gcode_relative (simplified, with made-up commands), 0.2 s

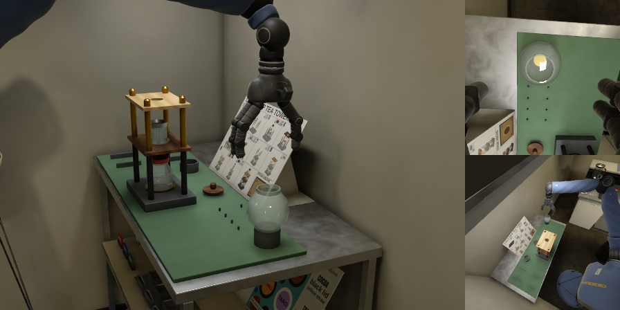R 872 -435 273, -2 0 -100, -99 -16 2, 136, tips 0 -80 176, 15 78 178, -15 78 178. Base. Camera 482 -1605 643, 24 92 -31, 97 -25 1

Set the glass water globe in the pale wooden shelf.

G91 G1 X4.4 Y-7.1 Z-35.2 A0.1 B-0.1 C0.0 S136.5
